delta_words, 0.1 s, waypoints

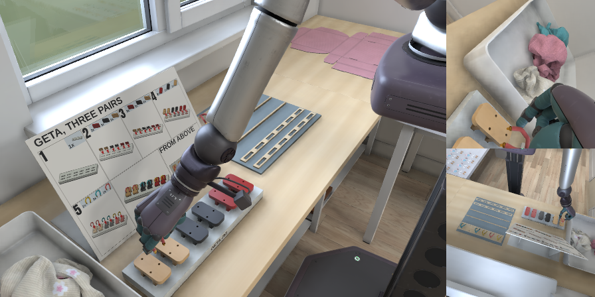R -129 599 472, -29 94 19, -59 -2 -80, 18, tips 15 24 124, 15 69 126, 6 44 69, -10 41 61, -21 40 56. Base. Camera 703, 0 61 79, 100 0 0

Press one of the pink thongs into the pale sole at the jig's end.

R left 10 down 18 near 22 cw 1 close 15t500504499i500495499m500500500r501499500l500499501 B500500500
